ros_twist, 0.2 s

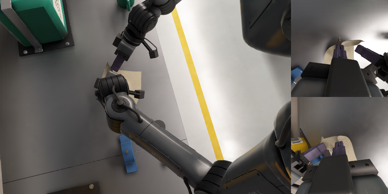R 333 -43 58, 45 46 -77, -20 -79 -58, 2. L 355 37 68, 22 -33 -92, -34 -91 24, 2. Base. Camera 228 302 875, -1 -28 -96, -100 -4 2

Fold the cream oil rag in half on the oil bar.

right_twist: {linear: {x: -0.031, y: 0.010, z: 0.020}, angular: {x: 0.10, y: -0.07, z: -0.02}}
right_gripper: {position: 0.005}
left_twist: {linear: {x: -0.048, y: 0.011, z: 0.017}, angular: {x: -0.11, y: -0.44, z: -0.04}}
left_gripper: {position: 0.000}
cmd_vel: {linear: {x: 0.000, y: 0.000}, angular: {z: 0.00}}
